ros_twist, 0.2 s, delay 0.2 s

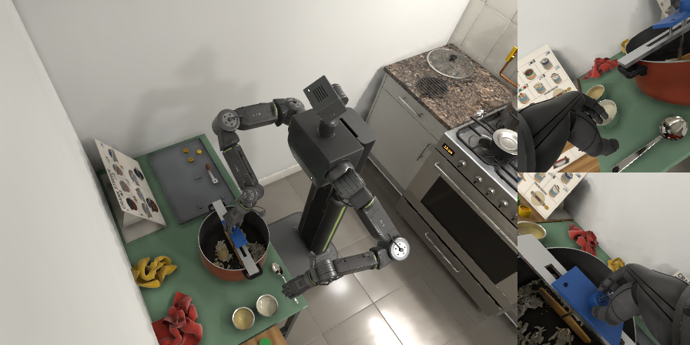R 478 65 198, -1 1 -100, 99 12 -1, 17, tips 13 24 104, 20 54 105, 5 53 105, -9 36 47, -18 35 43. L 371 357 123, 0 -24 -97, -100 0 0, 35, tips 13 -15 105, 18 -63 105, 3 -63 105, -10 -64 102, -24 -66 92. Base. Camera 820 720 1620, -33 -49 -81, -88 48 6

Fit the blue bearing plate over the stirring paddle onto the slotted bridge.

right_twist: {linear: {x: 0.003, y: 0.000, z: -0.023}, angular: {x: 0.00, y: 0.00, z: 0.00}}
right_gripper: {position: 0.001}
right_thumb: {thumb_x: 0.000, thumb_y: 0.000, thumb_z: 0.000}
right_index: {index_x: 0.000, index_y: 0.000, index_z: 0.000}
right_middle: {middle_x: 0.000, middle_y: 0.000, middle_z: 0.000}
right_ring: {ring_x: 0.000, ring_y: 0.000, ring_z: 0.000}
right_little: {little_x: 0.000, little_y: 0.000, little_z: 0.000}
left_twist: {linear: {x: 0.000, y: 0.000, z: 0.000}, angular: {x: 0.00, y: 0.00, z: 0.00}}
left_gripper: {position: 0.036}
left_thumb: {thumb_x: 0.000, thumb_y: 0.000, thumb_z: 0.000}
left_index: {index_x: 0.000, index_y: 0.000, index_z: 0.000}
left_middle: {middle_x: 0.000, middle_y: 0.000, middle_z: 0.000}
left_ring: {ring_x: 0.000, ring_y: 0.000, ring_z: 0.000}
left_little: {little_x: 0.000, little_y: 0.000, little_z: 0.000}
cmd_vel: {linear: {x: 0.000, y: 0.000}, angular: {z: 0.00}}
